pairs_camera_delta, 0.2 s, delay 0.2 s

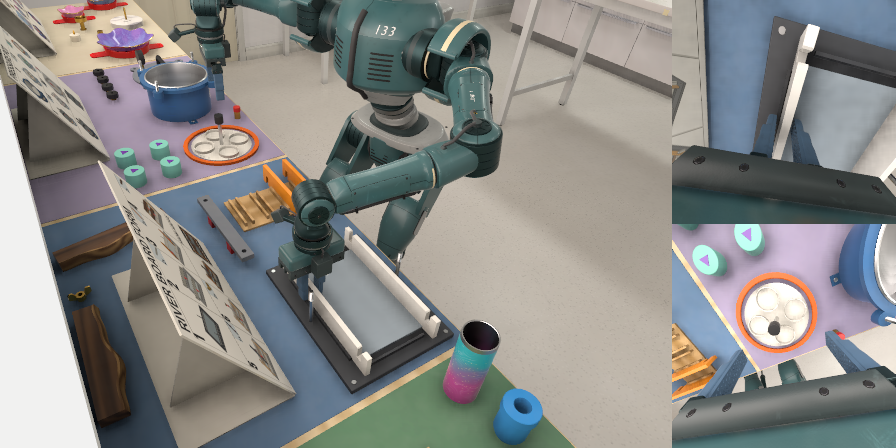R -319 -367 1280, -5 76 65, -36 -62 70, 110. L -48 124 919, -5 76 65, 84 -31 44, 22. Base. Camera 733, 5 -76 -65

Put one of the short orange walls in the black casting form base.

L: position x=-3 y=-58 z=-2 rotation rx=-0.1 ry=+0.0 rz=+0.0 grip=+5 | base forward=+0 left=+0 turn_left=+0.0
